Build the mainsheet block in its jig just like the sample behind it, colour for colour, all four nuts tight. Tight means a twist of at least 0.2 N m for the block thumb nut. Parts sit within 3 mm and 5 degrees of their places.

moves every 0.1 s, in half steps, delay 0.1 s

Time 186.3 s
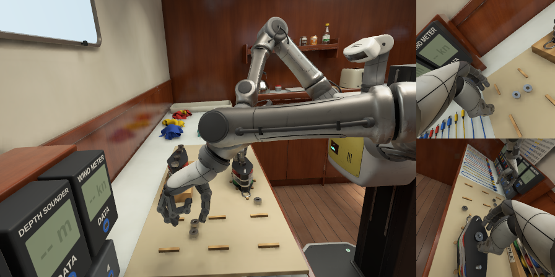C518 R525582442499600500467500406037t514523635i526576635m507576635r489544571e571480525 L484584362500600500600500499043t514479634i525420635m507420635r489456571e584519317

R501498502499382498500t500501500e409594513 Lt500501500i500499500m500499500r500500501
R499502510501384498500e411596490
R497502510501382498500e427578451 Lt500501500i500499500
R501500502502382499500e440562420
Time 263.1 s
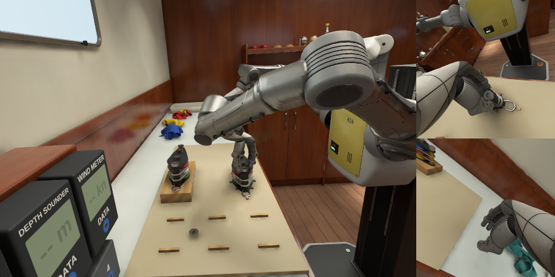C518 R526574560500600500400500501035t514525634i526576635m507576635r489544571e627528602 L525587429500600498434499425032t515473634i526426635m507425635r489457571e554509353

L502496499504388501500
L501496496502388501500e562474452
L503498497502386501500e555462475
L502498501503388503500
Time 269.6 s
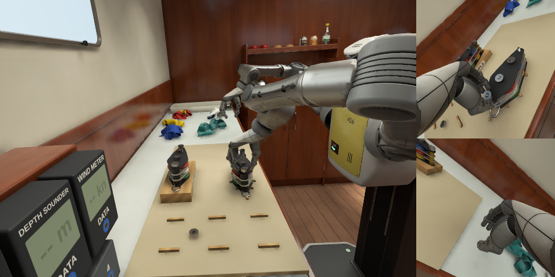C518 R526574560500600500400500501035t514525634i526576635m507576635r489544571e627528602 L525588429501600501592499460024t515470633i525430634m506429634r489453560e565510337

L501498498496388501500t500501501i500498501m500498501r500501505
L502498499496388501500t500501501i500497501r500501506
L502498499496388501500t500501501r500501506e459484617
L503498497496386501500m500499500r500501505
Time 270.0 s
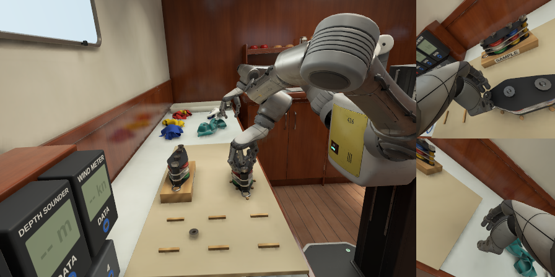C518 R526574560500600500400500501035t514525634i526576635m507576635r489544571e627528602 L525587430501600502591499541029t515472634i525427635m506427635r489454565e555502360

L503500497496386499500r500502504
L502500499498388499500e469518570
L503502497498388499500r500501502e483504564
L505500497498388499500r500500501e488504549
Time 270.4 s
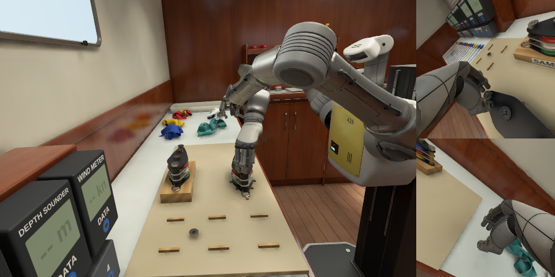C518 R526574560500600500400500501035t514525634i526576635m507576635r489544571e627528602 L525587429499600501531499595031t515473634i525426635m506426635r489456570e549503377

L504498499501388498500
L502498499501388498500e480530503
L501502496501388498500
L502500499501388498500e490526472
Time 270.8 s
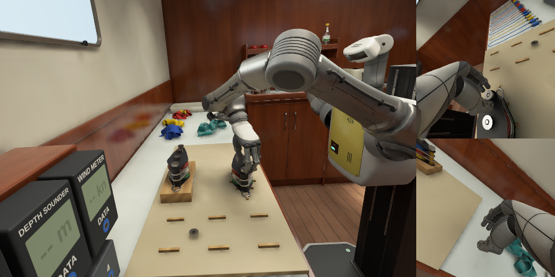C518 R526574560500600500400500501035t514525634i526576635m507576635r489544571e627528602 L525587429499600500450500587031t515473634i525426635m506426635r489456571e546505383

L502500499502388499500
L502498499502386499500
L502498499502386499500
L501500496502386499500
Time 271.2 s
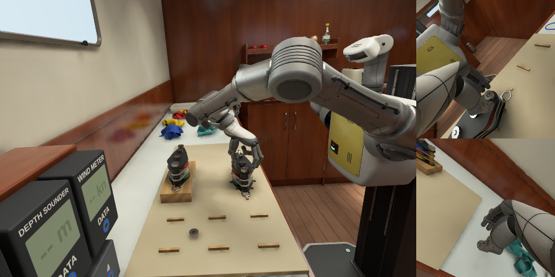C518 R526574560500600500400500501035t514525634i526576635m507576635r489544571e627528602 L525587430499600499402500522031t515473634i525426635m506426635r489456571e545509374

L501498498502386499500
L501498498504388501500
L502498499504388501500e554484416
L503498497504388501500
